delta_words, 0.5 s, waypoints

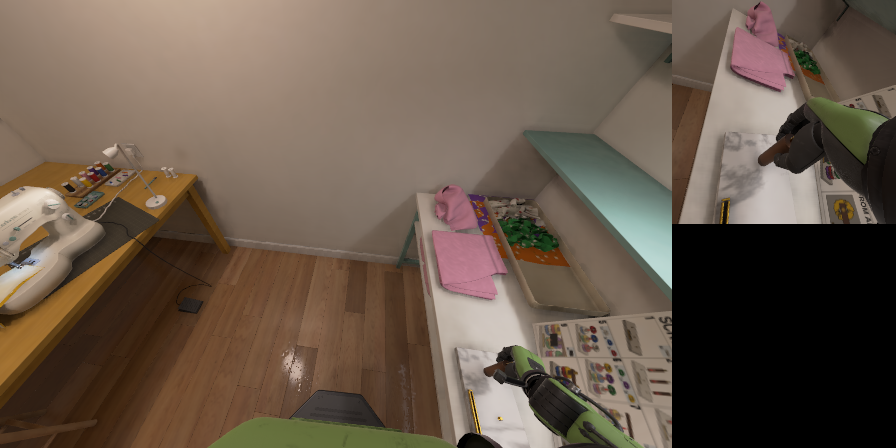R 451 711 116, 0 100 0, 62 0 79, 17, tips 15 32 124, 24 64 125, 6 63 125, -10 43 56. Base. Head 5 48. Camera 1576, 0 74 67, 100 0 0

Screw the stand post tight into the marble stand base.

R left 1 down 2 cw 22 close 14t502512497i499493498m500496499r500500500 B500500500 E500501
